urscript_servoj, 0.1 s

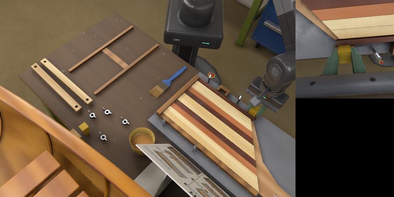R joints -31 44 81 0 55 67, 548 214 64, 0 0 -100, -58 -81 0, 23. Torso joints 447. Base. Camera 1040 -97 846, -52 -6 -85, -14 99 2
servoj([-0.5359, 0.7594, 1.4163, -0.0038, 0.9676, 1.1618])
rq_move(202)
set_torso([0.447])
set_base([0.000, 0.000, 0.0000])

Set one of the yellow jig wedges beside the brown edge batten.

servoj([-0.5350, 0.7697, 1.4217, -0.0039, 0.9515, 1.1610])
rq_move(255)
set_base([0.000, 0.000, -0.0001])
